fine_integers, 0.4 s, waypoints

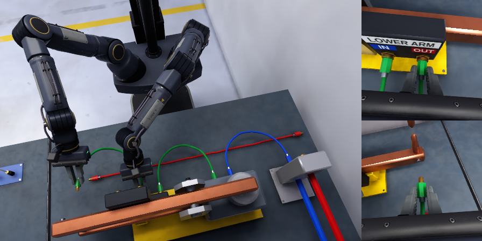R 622 -364 176, 67 -9 -74, -14 -99 0, 16. L 684 -162 77, 63 0 -77, 0 -100 0, 16. Base. Camera 859 -45 1005, -41 9 -91, 22 97 -1
62234,-36405,17597,28762,-2094,11156,1644,68421,-16237,7734,29582,-75,10536,1643,0,0,0

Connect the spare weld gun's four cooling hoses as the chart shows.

62297,-36416,17559,28776,-2088,11144,44,67910,-16280,7568,29531,-224,10696,43,-6,0,0
